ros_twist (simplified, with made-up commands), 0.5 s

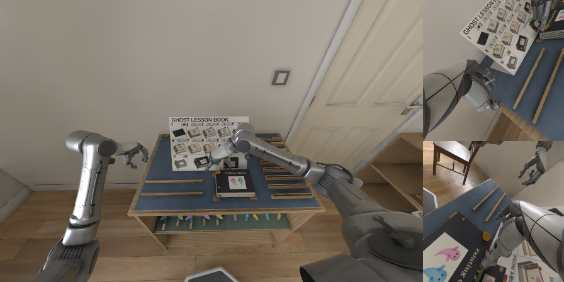R 555 -141 897, 7 -4 -100, 7 100 -3, 74, tips 9 -10 133, 16 112 134, 7 47 80, -11 44 71. L 617 224 954, 0 0 -100, -74 67 0, 33, tips 15 -26 134, 26 -75 135, 7 -75 136, -11 -43 71. Base. Head -12 41. Camera 138 -17 1464, 73 -15 -67, -20 -98 0

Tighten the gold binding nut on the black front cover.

right_twist: {linear: {x: 0.001, y: 0.000, z: 0.000}, angular: {x: -0.02, y: 0.01, z: 0.68}}
right_gripper: {position: 0.074}
right_thumb: {thumb_x: 0.000, thumb_y: 0.000, thumb_z: 0.000}
right_index: {index_x: 0.000, index_y: 0.000, index_z: 0.000}
right_middle: {middle_x: 0.000, middle_y: 0.000, middle_z: 0.000}
right_ring: {ring_x: 0.000, ring_y: 0.000, ring_z: 0.000}
left_twist: {linear: {x: 0.000, y: 0.000, z: 0.000}, angular: {x: 0.00, y: 0.00, z: 0.00}}
left_gripper: {position: 0.033}
left_thumb: {thumb_x: 0.000, thumb_y: 0.000, thumb_z: 0.000}
left_index: {index_x: 0.000, index_y: 0.000, index_z: 0.000}
left_middle: {middle_x: 0.000, middle_y: 0.000, middle_z: 0.000}
left_ring: {ring_x: 0.000, ring_y: 0.000, ring_z: 0.000}
cmd_vel: {linear: {x: 0.000, y: 0.000}, angular: {z: 0.000}}
head: {pan: 0.00, tilt: 0.00}
